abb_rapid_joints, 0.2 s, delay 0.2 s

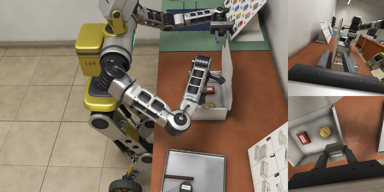R joints 65 29 -71 108 -110 102 -104, 398 -86 126, 0 0 -100, -6 -100 0, 49. L joints 42 32 -13 53 118 -100 93, 519 228 201, 1 -100 -9, -100 -1 -1, 40. Torso joints 387. Base. Camera 298 -1066 1221, -11 67 -74, 99 8 -7
T_ROB_R: MoveAbsJ [64.7,29.3,-71.0,107.9,-109.7,101.9,-103.7], vmax, fine, tool0;
T_ROB_R: g_MoveTo 49.3;
T_ROB_L: MoveAbsJ [42.0,32.1,-12.8,53.2,118.0,-99.6,92.9], vmax, fine, tool0;
T_ROB_L: g_MoveTo 40.5;
Set_torso [387.4];
Set_base [0.0,0.0,0.0];

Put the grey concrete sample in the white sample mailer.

T_ROB_R: MoveAbsJ [68.3,17.1,-77.8,99.4,-110.1,98.3,-100.6], vmax, fine, tool0;
T_ROB_R: g_MoveTo 37.8;
T_ROB_L: MoveAbsJ [42.0,32.0,-12.8,53.0,118.0,-99.7,92.7], vmax, fine, tool0;
Set_torso [388.3];
